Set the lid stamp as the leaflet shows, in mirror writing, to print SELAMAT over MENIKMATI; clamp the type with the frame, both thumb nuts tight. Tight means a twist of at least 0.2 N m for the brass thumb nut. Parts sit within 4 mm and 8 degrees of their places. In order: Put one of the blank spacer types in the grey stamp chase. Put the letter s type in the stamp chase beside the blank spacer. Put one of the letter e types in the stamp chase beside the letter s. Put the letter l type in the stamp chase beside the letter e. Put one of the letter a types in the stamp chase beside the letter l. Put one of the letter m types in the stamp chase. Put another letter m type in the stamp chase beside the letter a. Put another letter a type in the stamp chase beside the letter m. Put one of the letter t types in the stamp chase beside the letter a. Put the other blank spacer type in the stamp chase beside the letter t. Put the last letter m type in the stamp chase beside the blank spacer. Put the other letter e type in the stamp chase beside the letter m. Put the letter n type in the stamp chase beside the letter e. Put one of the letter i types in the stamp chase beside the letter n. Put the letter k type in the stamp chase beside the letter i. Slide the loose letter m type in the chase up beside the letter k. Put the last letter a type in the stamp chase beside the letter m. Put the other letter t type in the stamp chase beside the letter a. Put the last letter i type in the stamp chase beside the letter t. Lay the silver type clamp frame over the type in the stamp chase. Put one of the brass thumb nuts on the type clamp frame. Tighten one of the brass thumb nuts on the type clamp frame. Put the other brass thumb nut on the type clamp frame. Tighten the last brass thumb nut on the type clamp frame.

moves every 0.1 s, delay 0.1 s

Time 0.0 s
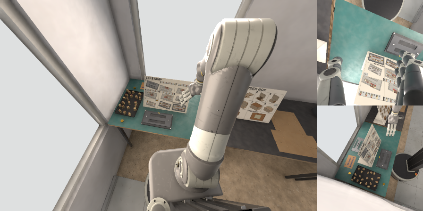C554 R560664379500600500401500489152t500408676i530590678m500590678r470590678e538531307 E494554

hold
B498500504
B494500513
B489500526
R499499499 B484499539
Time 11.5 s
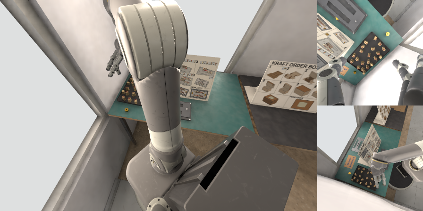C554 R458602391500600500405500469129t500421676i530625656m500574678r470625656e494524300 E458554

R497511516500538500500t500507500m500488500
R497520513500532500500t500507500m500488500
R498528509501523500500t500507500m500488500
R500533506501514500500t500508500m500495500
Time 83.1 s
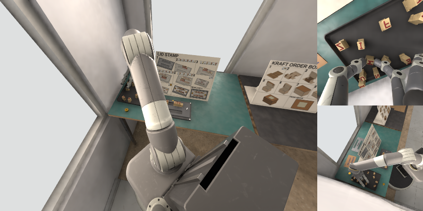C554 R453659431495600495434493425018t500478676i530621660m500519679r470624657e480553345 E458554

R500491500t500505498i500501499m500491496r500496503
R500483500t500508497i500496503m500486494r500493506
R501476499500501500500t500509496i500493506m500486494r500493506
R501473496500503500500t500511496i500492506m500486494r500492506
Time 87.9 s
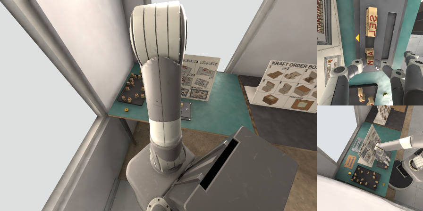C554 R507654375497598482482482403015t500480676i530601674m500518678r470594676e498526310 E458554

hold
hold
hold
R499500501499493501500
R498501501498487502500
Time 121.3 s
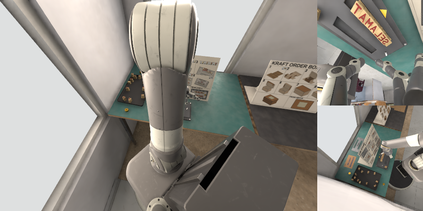C554 R526648356519593468589497546031t500472676i530623658m500526678r470623658e497524302 E458554

R443500531504523501500
R444500533504523501500
R446500535504523501500
R447501537505523501500
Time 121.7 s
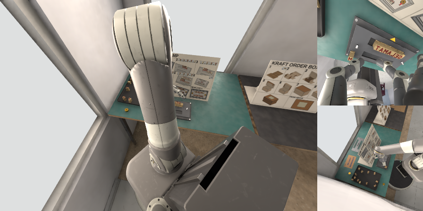C554 R498648372507595469600495508032t500471676i530624657m500527678r470624657e487528311 E458554

R448501539505523501500
R449500541504523500500
R452500543504524499500
R453500546505524499500
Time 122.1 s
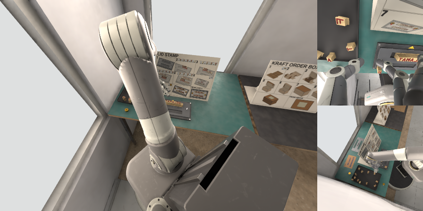C554 R478648387499596473597494477032t500471676i530624657m500527678r470624657e476536320 E458554

R455500547505523499500
R457500549504523498500
R459500551504523498500
R461501552504522498500
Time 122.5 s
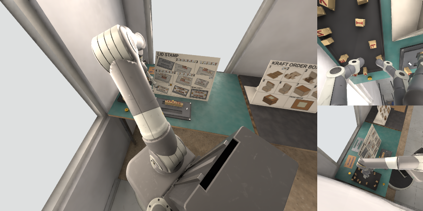C554 R455648411494598480580493441032t500471676i530624657m500527678r470624657e464548331 E458554

R465501550504521498500
R472502544503518498500
R479503536502514499500
R487506524502509500500
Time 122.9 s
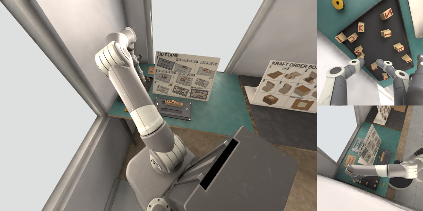C554 R442649430494599484561491421032t500471676i530624657m500527678r470624657e459565344 E458554

R494508514502505500500
R498504506
hold
hold
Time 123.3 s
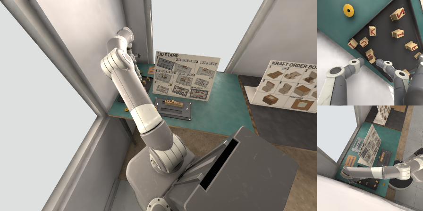C554 R440651433493599486557492419032t500471676i530624657m500527678r470624657e458568346 E458554

hold
hold
R502502500504500503500
R503505499506500505500
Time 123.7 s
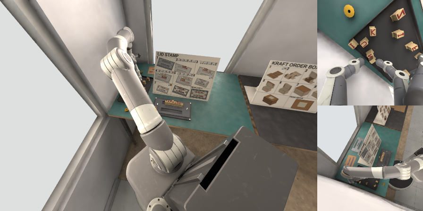C554 R440652433491599488558496418032t500471676i530625657m500527678r470624657e458566344 E458554

R503506498504500503500
R501509499502500501500
R500512500
R500512500
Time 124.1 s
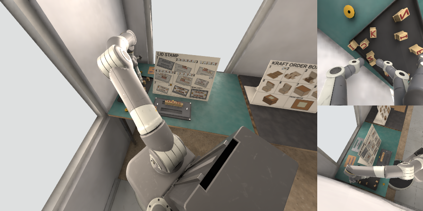C554 R441655433488599492558501418032t500471676i530625657m500527678r470624657e458564342 E458554

R500511501
R500508500
hold
R500501500
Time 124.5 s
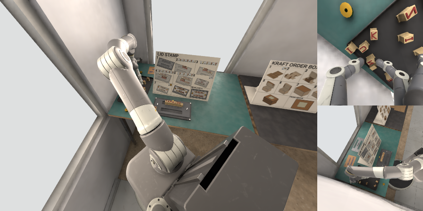C554 R441659433488599492558501418032t500471676i530625657m500527678r470624657e457565343 E458554

hold
R500500500
Rt500504500m500495500
Rt500505500
R500501500m500495500
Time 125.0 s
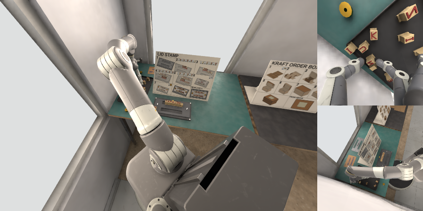C554 R441659433488599493558501418029t500473676i530625657m500525678r470624657e457565343 E458554

Rt500505500m500495500
R500500500t500502500m500494500
R500499500t500503499i500499501m500495498r500499501
R500497500t500506498i500496504m500490496r500496503
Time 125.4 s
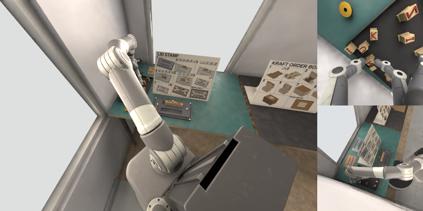C554 R441659433488599492558501418022t500476676i530625657m500521679r470624657e457565343 E458554

R500491500t500510497i500493506m500485494r500493506
R500484500i500492506r500492506
R500477500500499500500t500510497i500492506m500485495r500492506
R502475500500497500500i500492506r500492506
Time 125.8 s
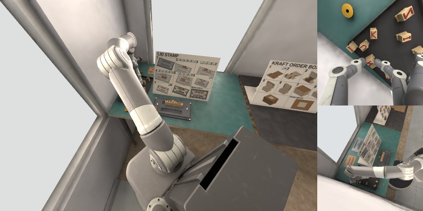C554 R441654433488599493558501418020t500477676i530617663m500520678r470617662e458563342 E458554

R507482499499491500500i500492505r500492505
R512492499499484500500i500492505r500492505
R513497495500474500500i500492505r500492505
R512499489500465500500i500492505r500493504
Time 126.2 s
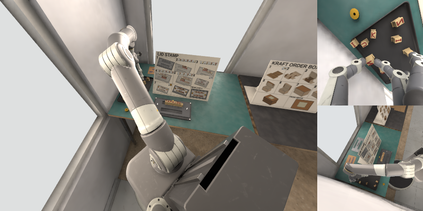C554 R444648433490599490572501431020t500477676i530608669m500520678r470608669e462560342 E458554

R506500482500458499500i500492505r500493504
R500500476500453499500i500491504r500493504
R497500472499452499500
R499499473499452499500i500495502r500495503
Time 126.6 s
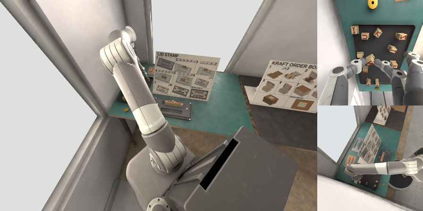C554 R447648424498599487600500491020t500477676i530598675m500520678r470599674e465554338 E458554

R504500479500455500500
R509500484500461500500
R513502491499470499500
R513507497499479499500
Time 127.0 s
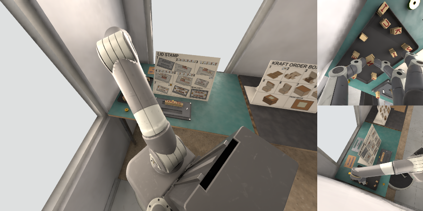C554 R449648415507599489585500553020t500477676i530594676m500520678r470596676e468547332 E458554

R508514500499489500500
R504518500500496500500
R501519500
R500515500
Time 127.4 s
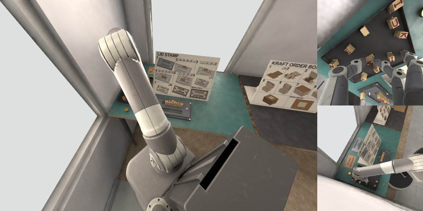C554 R453654415509599489576500565020t500477676i530594676m500520678r470596676e468548334 E458554

R500510500
R500507500
R500504500
R500503500
